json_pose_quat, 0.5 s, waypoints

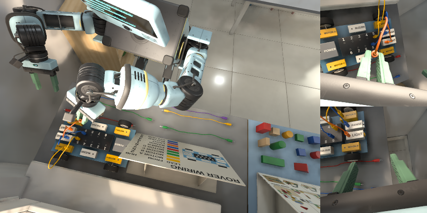R 534 -287 923, 53 12 -84, 22 -97 0, 65. L 617 -47 989, 35 -31 -89, -30 -93 21, 12. Base. Camera 713 252 1565, -38 -9 -92, -34 94 5
{"right": {"position": [0.534, -0.287, 0.923], "rotation": [0.033, -0.953, -0.107, -0.281], "gripper": 0.065}, "left": {"position": [0.617, -0.047, 0.989], "rotation": [0.133, 0.963, -0.126, 0.198], "gripper": 0.012}, "base": [0.000, 0.000, 0.000]}

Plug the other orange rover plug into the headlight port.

{"right": {"position": [0.531, -0.293, 0.925], "rotation": [0.032, -0.954, -0.107, -0.278]}, "left": {"position": [0.659, -0.080, 0.871], "rotation": [0.078, 0.916, -0.265, 0.290], "gripper": 0.000}}
